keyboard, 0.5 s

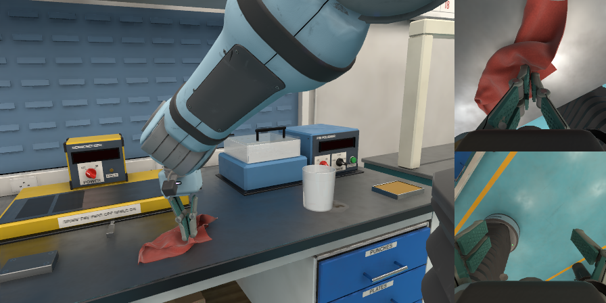R 833 139 411, 0 100 0, 93 0 -37, 120. L -97 311 612, 10 100 -2, 98 -10 -14, 2. Camera 339, -1 21 98, 100 4 0

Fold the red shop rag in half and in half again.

L> d1 f6 i1 j5 x2
